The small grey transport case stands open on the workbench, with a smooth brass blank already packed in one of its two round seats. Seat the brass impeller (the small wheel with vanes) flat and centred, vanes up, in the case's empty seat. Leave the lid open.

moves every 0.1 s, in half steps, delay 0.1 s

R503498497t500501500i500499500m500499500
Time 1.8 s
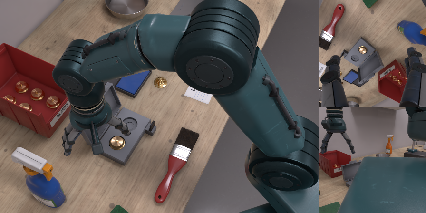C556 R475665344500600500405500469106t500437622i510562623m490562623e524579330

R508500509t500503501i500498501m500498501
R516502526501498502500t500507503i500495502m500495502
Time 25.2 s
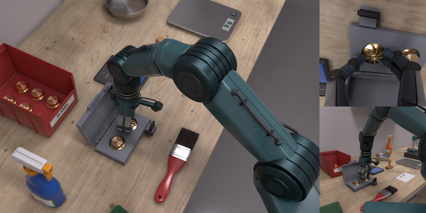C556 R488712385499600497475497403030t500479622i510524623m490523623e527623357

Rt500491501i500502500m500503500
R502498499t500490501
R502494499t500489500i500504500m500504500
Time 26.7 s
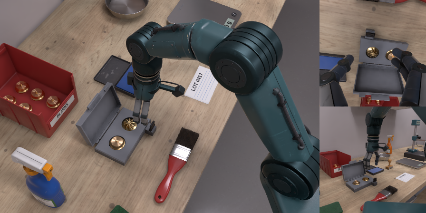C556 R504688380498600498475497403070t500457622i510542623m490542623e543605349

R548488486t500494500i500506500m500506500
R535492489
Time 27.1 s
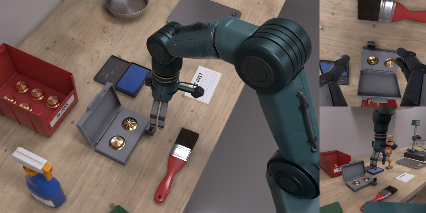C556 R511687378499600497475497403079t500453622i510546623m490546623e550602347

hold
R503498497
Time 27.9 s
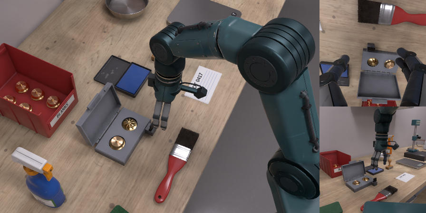C556 R511687378499600497475497403079t500453622i510546623m490546623e550601347

done
